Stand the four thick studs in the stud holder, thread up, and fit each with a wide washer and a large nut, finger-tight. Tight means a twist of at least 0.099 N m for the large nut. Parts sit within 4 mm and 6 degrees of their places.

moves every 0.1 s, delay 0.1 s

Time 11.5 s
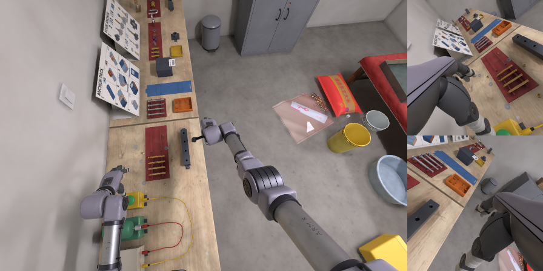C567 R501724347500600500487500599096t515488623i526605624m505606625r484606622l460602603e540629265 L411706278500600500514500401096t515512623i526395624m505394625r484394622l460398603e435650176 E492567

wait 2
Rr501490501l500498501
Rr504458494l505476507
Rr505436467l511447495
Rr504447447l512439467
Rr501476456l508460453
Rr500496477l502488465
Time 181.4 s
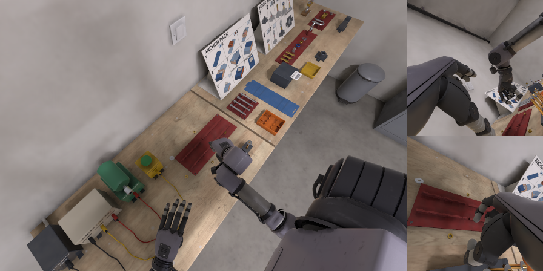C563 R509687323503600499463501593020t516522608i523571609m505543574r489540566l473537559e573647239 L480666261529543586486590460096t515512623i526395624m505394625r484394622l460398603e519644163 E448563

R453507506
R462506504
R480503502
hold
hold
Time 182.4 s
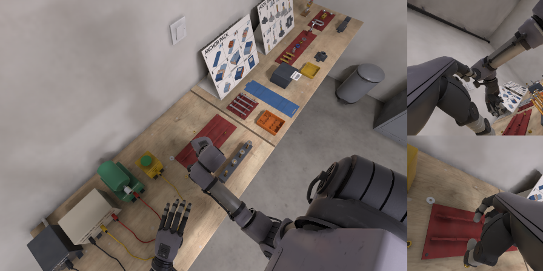C563 R491689325502600500463501593020t516522608i523571609m505543574r489540566l473537559e550650240 L480666261529542586487591460096t515512623i526395624m505394625r484394622l460398603e519644163 E448563

B500527500
B500517500
hold
hold
hold
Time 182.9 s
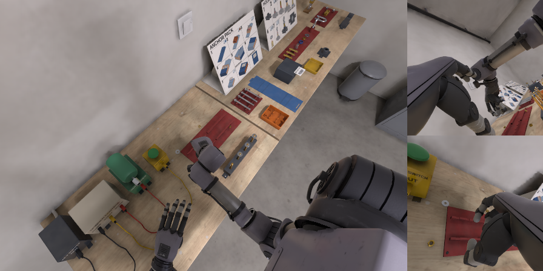C563 R496692324502600500462501593020t516522608i523571609m505543574r489540566l473537559e556652240 L486669260528542586487591460096t515512623i526395624m505394625r484394622l460398603e525646162 E448563

hold
hold
hold
hold
hold
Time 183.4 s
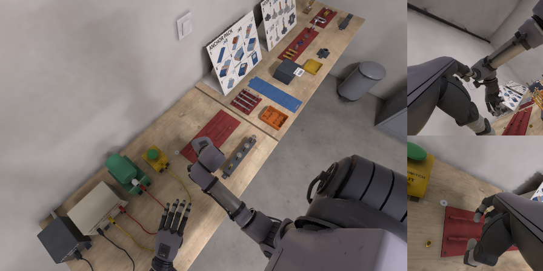C563 R496692324502600500462501593020t516522608i523571609m505543574r489540566l473537559e556652240 L485669260528542586487591460096t515512623i526395624m505394625r484394622l460398603e525646162 E448563

R493501504
R485503510
R476505514
R471507516500499501500
R468511516
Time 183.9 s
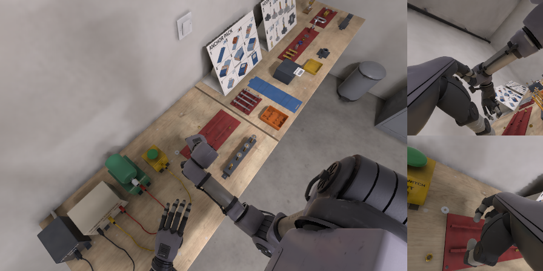C563 R488694328502600499462501592020t516522608i523571609m505543574r489540566l473537559e551653244 L485669260528542586487591460096t515512623i526395624m505394625r484394622l460398603e525646162 E448563

R468514516
R468518514501500501500
R471522512501499501500
R478528509
R483532506500499502500
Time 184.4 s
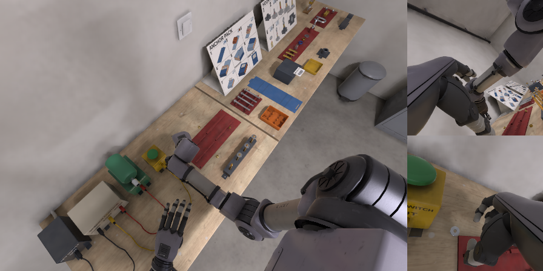C563 R472703336501600500460501592020t516522608i523571609m505543574r489540566l473537559e539652255 L485669260528543586487591460096t515512623i526395624m505394625r484394622l460398603e526646162 E448563

R491527502
R498519500
R500510500
R500503500
hold
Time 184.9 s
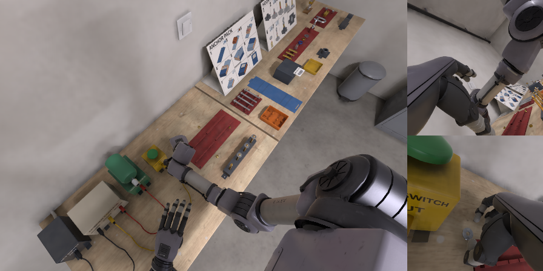C563 R468714337500600500460500592020t516522608i523571609m505543574r489540566l473537559e536651260 L485669260528542586487591460096t515512623i526395624m505394625r484394622l460398603e525646162 E448563

hold
hold
hold
R498505499
R497509498
R498509498
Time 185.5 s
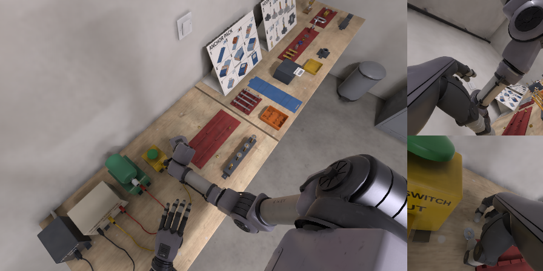C563 R468716336500600500460500592020t516522608i523571609m505543574r489540566l473537559e536651260 L485669260528542586487591460096t515512623i526395624m505394625r484394622l460398603e525646162 E448563

R499506499
R500503500
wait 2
R500501501t500502500i500499500
Rt500505500i500495500
R501501501
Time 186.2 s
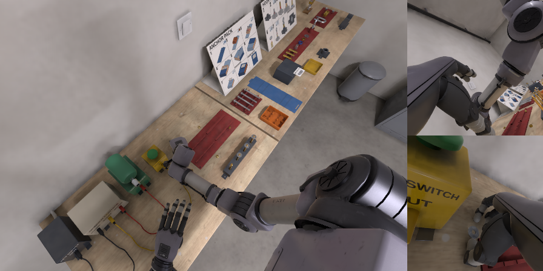C563 R467718336499600500460500592020t516522608i523570609m505543574r489540566l473537559e536651261 L485669260528542586487591460096t515512623i526395624m505394625r484394622l460398603e525646162 E448563

Ri500496500
Ri500496500
Ri499496500
Rt499501500i499496500
Rt499503500i499496500
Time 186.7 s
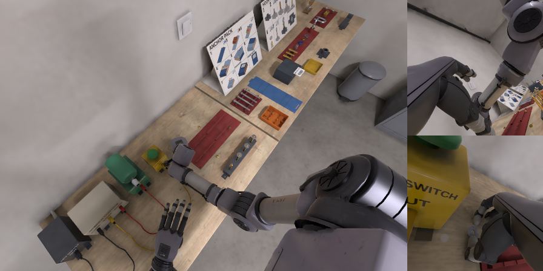C563 R467718337499600500460500592012t516527608i522564609m505543574r489540566l473537559e536651261 L485669260528542586487591460096t515512623i526395624m505394625r484394622l460398603e525646162 E448563

Rt499504500i499496500
Rt500501501i500498501
R500500500t500501499i500498499m500500499
R500498500t501504499i500497498m500500497r500500497l500500498
R500494500
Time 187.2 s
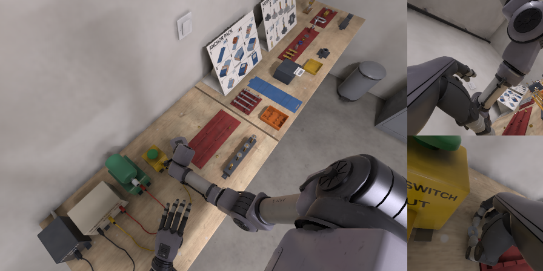C563 R467718337499600500460500592009t515528609i522561610m505543574r489540566l473537559e536651261 L485669260528542586487591460096t515512623i526395624m505394625r484394622l460398603e525646162 E448563

R500491500t501506498i500495498m500500497r500500497l500500497
R500491499m500500497r500500497
Rm500500497l500500498
Rm500500497r500500497l500500498
R500500500
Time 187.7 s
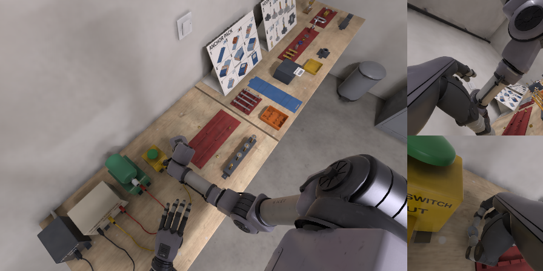C563 R467714336499600500460500592009t516528609i522561610m505544569r489540561l473537556e536651260 L485669260528542586487591460096t515512623i526395624m505394625r484394622l460398603e525646162 E448563

Rm500500497r500501498l500501498
R500498500
R502492500
R504485499500499500500m500501498r500501499l500501499
R510476496
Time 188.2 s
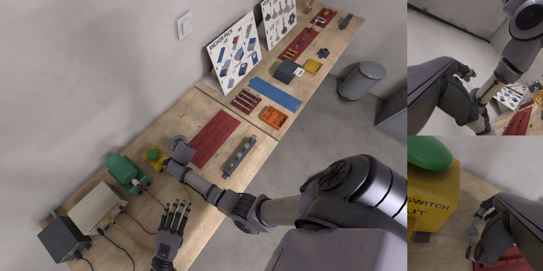C563 R468712336500600500460500592009t516528609i522561610m505544566r488541559l473538553e536651259 L485669260528542586487591460096t515512623i526395624m505394625r484394622l460398603e525646162 E448563

R517471493500498499500
R523472491500498499500
R526476490500498500500
R529479489500498500500
R531481489500498499500
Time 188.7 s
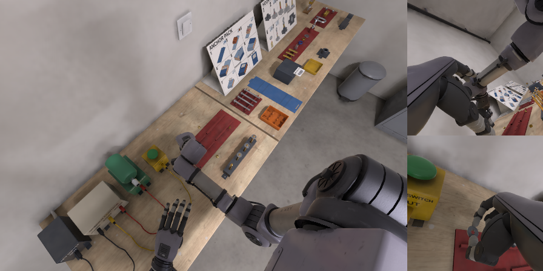C563 R479698332499600500457499590010t516528609i522561610m505545564r488542558l473539553e544653251 L485669260528542586487591460096t515512623i526395624m505394625r484394622l460398603e525646162 E448563

R533483488500498499500
R534485487500498500500
R535487487499498500500
R534489487499498499500
R535490488500498499500
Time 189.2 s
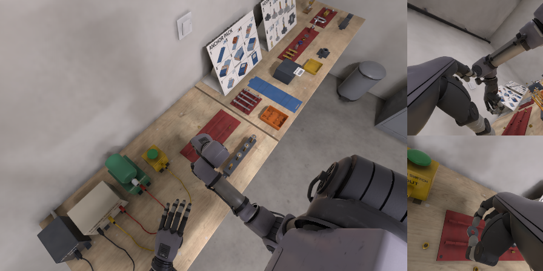C563 R498689325500600500453500588010t516528609i522561610m505545564r488542558l473539553e559653243 L485669260528542586487591460096t515512623i526395624m505394625r484394622l460398603e525646162 E448563

R535491488500498500500
R536492488500498500500
R535494488500498499500
R535496488499498499500
R535498487499498500500
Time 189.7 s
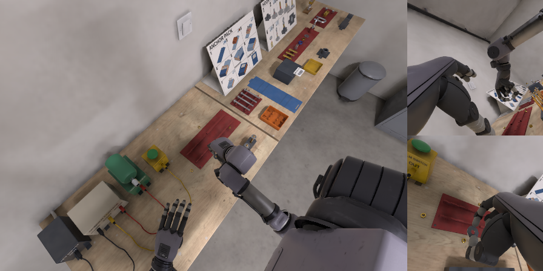C563 R517685318501600501450500586010t516528609i522561610m505545564r488542558l473539553e580649238 L485669260528542586487591460096t515512623i526395624m505394625r484394622l460398603e525646162 E448563

R535503488500498500500
R532508488500498500500
R520512492500498500500
R508513497
R502510499
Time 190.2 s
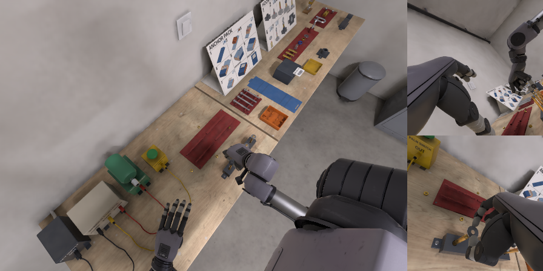C563 R532688313501600500446500584010t516528609i522561610m505545564r488542558l473539553e604638237 L485669260528542586487591460096t515512623i526395624m505394625r484394622l460398603e525646162 E448563

R500506500
hold
hold
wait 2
R500503500
R499505500
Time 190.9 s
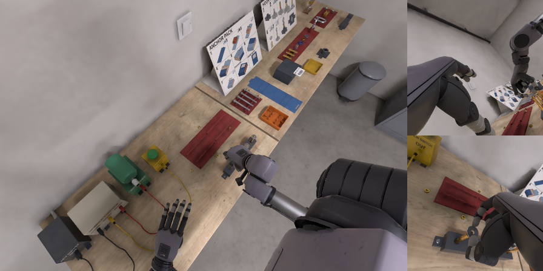C563 R532690313501600501447500584010t516528609i522561610m505545564r488542558l473539553e605638237 L485669260528542586487591460096t515512623i526395624m505394625r484394622l460398603e525646162 E448563

R500506500
R500505500
R501504500
R500503500
R501502500
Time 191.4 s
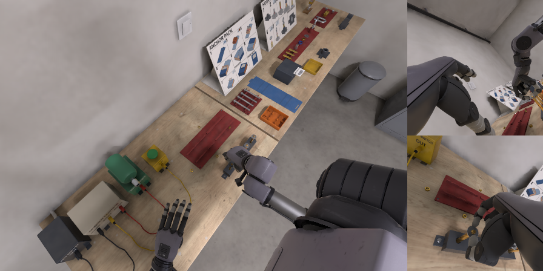C563 R532693313501600500447500585010t516528609i522561610m505545564r488542558l473539553e604638237 L485669260528542586487591460096t515512623i526395624m505394625r484394622l460398603e525646162 E448563

hold
hold
hold
Rt500503499i500497499
Rt500499500i500499500
R499501500i500501500
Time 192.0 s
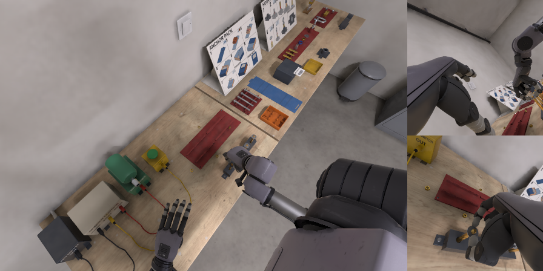C563 R532694313501600501446500584010t516528609i522561610m505545564r488542558l473539553e604638237 L485669260528542586487591460096t515512623i526395624m505394625r484394622l460398603e525646162 E448563

hold
R500500500t500499500i500502500
Rt500498500i500505500m500499504r500499504l500499503
Rt500499500m500500506r500499505l500499505
Rt500501500m500500506r500499506
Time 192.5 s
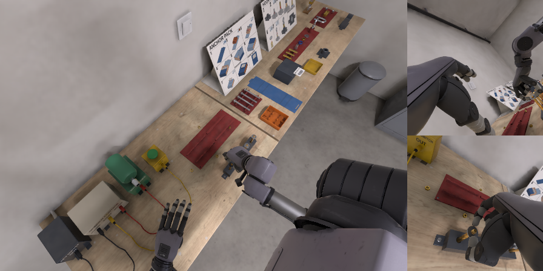C563 R532694313501600501447500584012t516527608i522563610m505544565r488542558l473539553e604638237 L485669260528542586487591460096t515512623i526395624m505394625r484394622l460398603e525646162 E448563

Rt500501500m500500506r500499505l500499504
hold
R500498500m500499503
R500495500
R500492499m500500501
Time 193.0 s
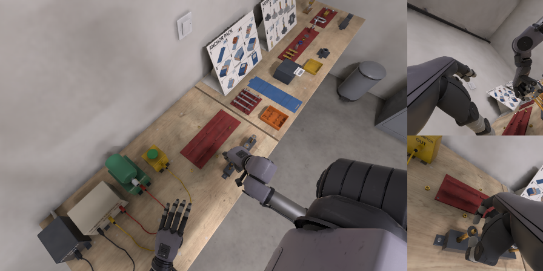C563 R532693313501600501447500585013t516527608i523566610m505544573r489540566l473537559e604638237 L485669260528542586487591460096t515512623i526395624m505394625r484394622l460398603e525646162 E448563

R500489499
R500490499
hold
hold
R500500500
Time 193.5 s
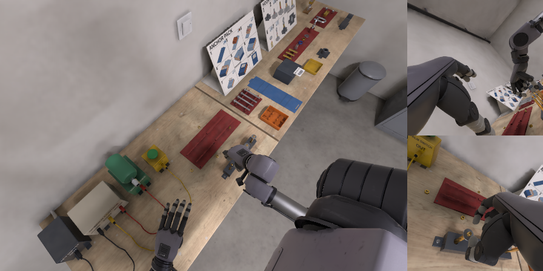C563 R532689312501600501447500584013t516527608i523566610m505544574r489540566l473537559e605638236 L485669260528542586487591460096t515512623i526395624m505394625r484394622l460398603e525646162 E448563

hold
hold
R494499509500502500500
R487498519500506500500
R480498530500510500500
R476499536500512500500
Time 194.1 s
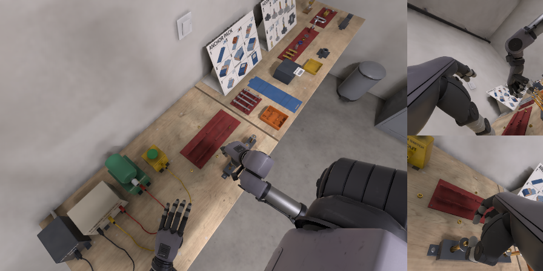C563 R529689318501600500452500588013t516527608i523566610m505544574r489540566l473537559e602641240 L485669260528542586487591460096t515512623i526395624m505394625r484394622l460398603e525646162 E448563

R475501540500513500500
R476503540500513500500
R477504540501513500500
R477506540501513500500
R477508538501513500500
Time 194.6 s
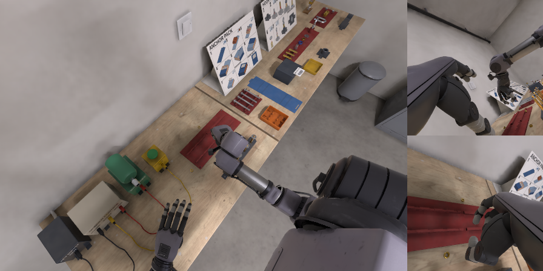C563 R515690340500600500475500597013t516527608i523566610m505544574r489540566l473537559e582651258 L485669260528543586487591460096t515512623i526395624m505394625r484394622l460398603e526646162 E448563

R477509537501513500500
R477512538500514500500
R477515538500513500500
R478518536501513500500
R479522534501513500500
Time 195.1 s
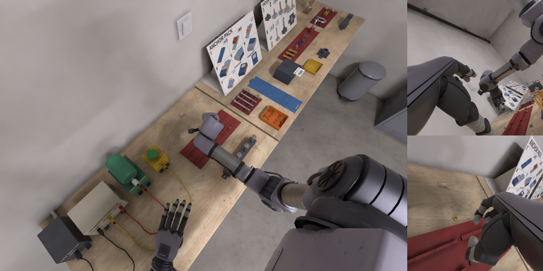C563 R503697361500600499500501600013t516527608i523566610m505544574r489540566l473537559e560653275 L485669260528543586487591460096t515512623i526395624m505394625r484394622l460398603e526646162 E448563

R482529529501513500500
R486535524501513500500
R492531513501510500500
R496521503501506500500
R499513499
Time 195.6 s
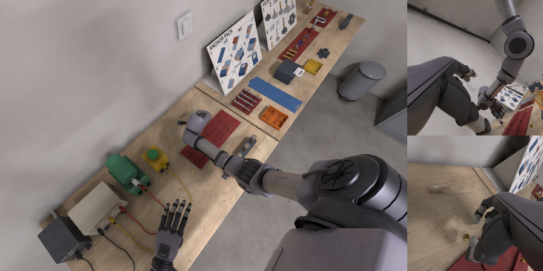C563 R495712374500600500522500598013t516527608i523566610m505544574r489540566l473537559e542648286 L485669260528542586487591460096t515512623i526395624m505394625r484394622l460398603e526646162 E448563

hold
R500500500500500501500
hold
hold
hold
hold
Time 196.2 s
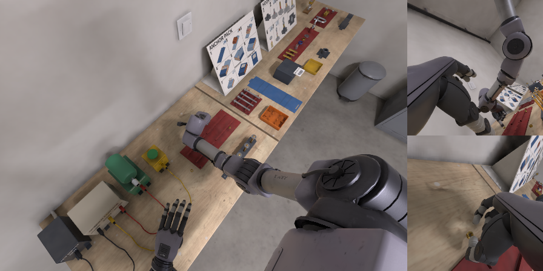C563 R495714373499600500523500597013t516527608i523566610m505544574r489540566l473537559e540647287 L485669260528542586487591460096t515512623i526395624m505394625r484394622l460398603e525646162 E448563

R501506500
R502512500
R502511500
R501507500
hold
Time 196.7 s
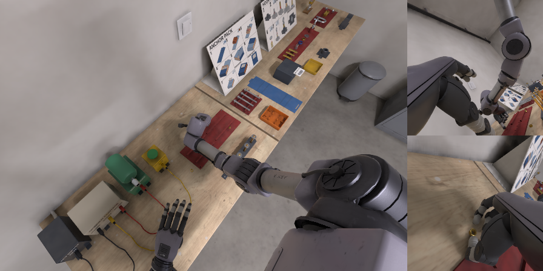C563 R496718373499600500523500597013t516527608i523566610m505544574r489540566l473537559e539647287 L485669260528542586487591460096t515512623i526395624m505394625r484394622l460398603e525646162 E448563

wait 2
Rt500503500i500496500
Rt500504500i500495500
Rt500504500i500495500
R501502499t500503500i500494499
Ri499494500
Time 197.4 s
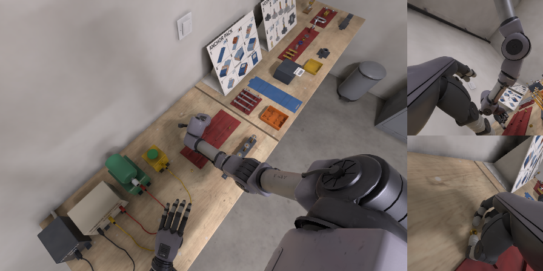C563 R495718373499600500523500597008t516530608i522562610m505544574r489540566l473537559e539647287 L485669260528542586487591460096t515512623i526395624m505394625r484394622l460398603e525646162 E448563

Rt499503500
Rt499503500i499495500
Rt500500499i500499499
Rt501502499i500497498m500500498r500500499l500501499
Rt501503498i500497497m500500497r500500497l500500497
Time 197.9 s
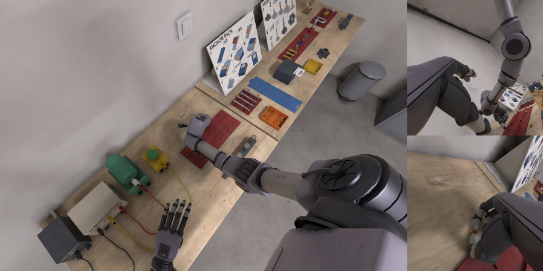C563 R495718373499600500523500597003t515532609i522556610m505544574r489540566l473537559e539647287 L485669260528542586487591460096t515512623i526395624m505394625r484394622l460398603e525646162 E448563

R501501499t501505499i500495498m500500497
Rm500500497r500500497l500500498
Rt500504499m500500497r500500497l500500498
Rm500500497l500500498
Rm500500497r500500497l500500498
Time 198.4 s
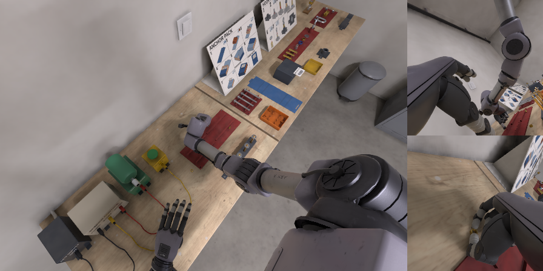C563 R496718373499600500523500597002t516532608i522555609m505544570r489540562l473538556e539647287 L485669260528542586487591460096t515512623i526395624m505394625r484394622l460398603e525646162 E448563

hold
Rm500500497r500501498l500501498
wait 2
R500497499m500501499r500501499l500501499
R500494499
R500491500
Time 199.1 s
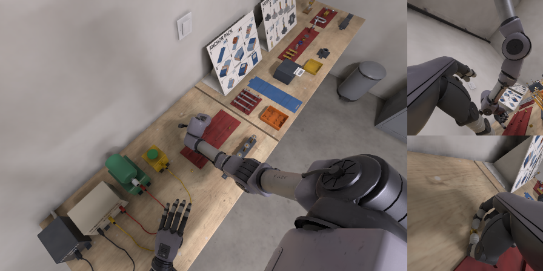C563 R496717373500600500523500597002t515532608i522555610m505544565r488541558l473539552e540647287 L485669260528542586487591460096t515512623i526395624m505394625r484394622l460398603e525646162 E448563

R500491501
hold
R500499500
hold
hold
R500498500 L500498500
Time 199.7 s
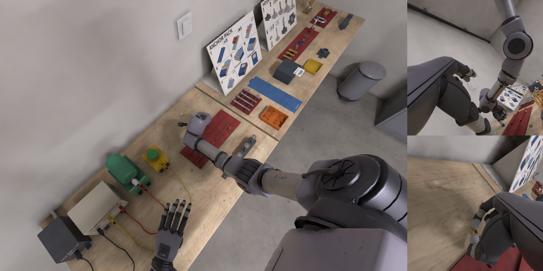C563 R496714373499600500523500597003t515532608i522555610m505545565r488542558l472539552e541647287 L485669260528542586487591460096t515512623i526395624m505394625r484394622l460398603e525646162 E448563

R500492500e499492500 L500492500e500492500
R500484500e499483500 L500484500e500483500
R500477501e500478500 L500477500e500478500
R500473500e501479499 L500474500e502478501
R500475500e501480499 L500476500e502479501
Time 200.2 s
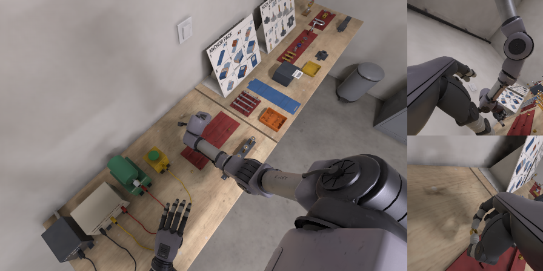C563 R498711375499600500523500597003t515532608i522555610m505545565r488542558l472539552e543645288 L488665261527542586487591460096t515512623i526395624m505394625r484394622l460398603e529643163 E448563

R500479500e500480500 L500479500e501480500
R500482500e499480500 L500481500e500480500
R500481500e499480500 L500481500e500480500
R500483500e499479500 L500483500e498480500
R500489500e498482501 L500489500e497484499
